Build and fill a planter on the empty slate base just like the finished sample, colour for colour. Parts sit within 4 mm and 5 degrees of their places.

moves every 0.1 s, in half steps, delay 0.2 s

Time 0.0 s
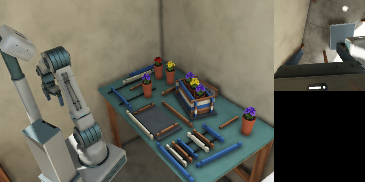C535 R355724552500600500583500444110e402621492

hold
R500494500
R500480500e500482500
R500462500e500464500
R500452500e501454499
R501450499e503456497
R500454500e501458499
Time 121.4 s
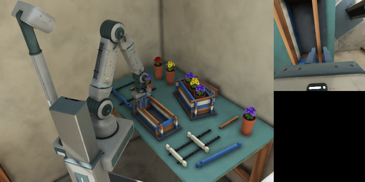C535 R488749556500600500415500447024e461611531

R554500408
R552500406
R552500406
R551500407
R550500406499500499505
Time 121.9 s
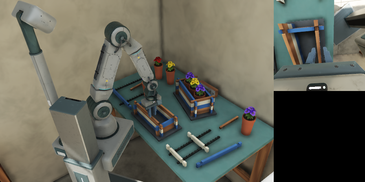C535 R503748533500600500415500447024e468610519

R548500405
R548500405500500500497
R547500406
R545502404
R545502404
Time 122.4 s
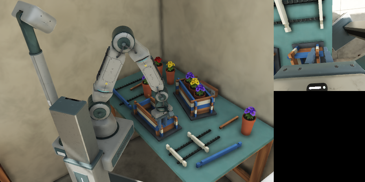C535 R516748508500600500415500447026e475611506

R544504406
R539514415e531522450
R530526432
R518532457
R508532482
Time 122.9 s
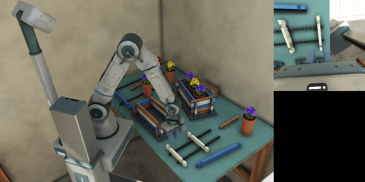C535 R528749483500600500415500447026e483616494

R503520494
R501508499
hold
hold
hold
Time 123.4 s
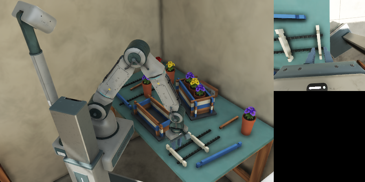C535 R530755477500600500415500447026e489620489

R500526500500498500500
R499550499
R499564499
R500560500
R499550501
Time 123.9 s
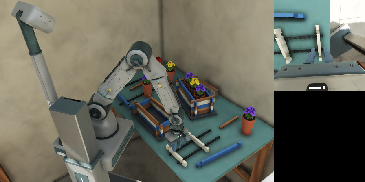C535 R530760477500600500416500446026e493623488

R500536500
R499522499
R500512500
hold
hold
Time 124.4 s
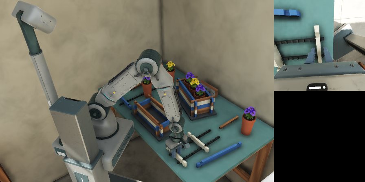C535 R530772477500600500416500446026e501632486

R500500500500500500480
hold
hold
hold
hold
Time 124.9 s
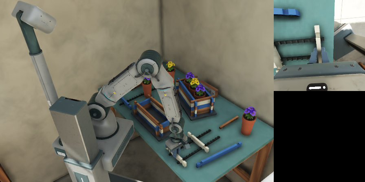C535 R530773477500600500416500446011e501632486

hold
R500476500500498500500
R499450501500492500500
R495426510500482500500
R492416521500472500500
R485412543500464500500
R476416563500462500500
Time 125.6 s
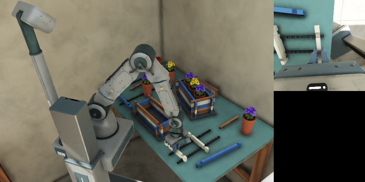C535 R530761478500600500421500439011e495625488

R469430582501460501500
R465448595500460503500
R461466600500460503500
R461476603500460500500
R460484604501460499500e468486527
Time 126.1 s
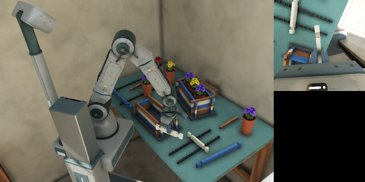C535 R522743498500600500447500415011e476612498

R460492607501462501500
R460498607501462501500
R460500607501460501500
R460498607500460500500
R460500607500460500500
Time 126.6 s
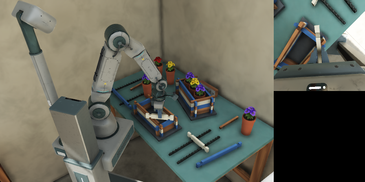C535 R512741526500600500480500402011e468608507

R460500607501460501500
R460500607501460501500
R460500607503460500500
R460502607503460500500
R460500607500462500500
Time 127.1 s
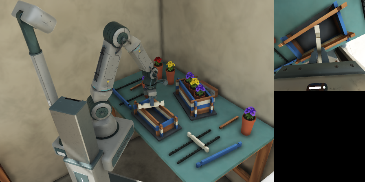C535 R500740554500600499517499401011e467609517

R461502603500462500500e516520545
R468512589500464500500
R476524568501472501500
R486530538501482501500
R494528514
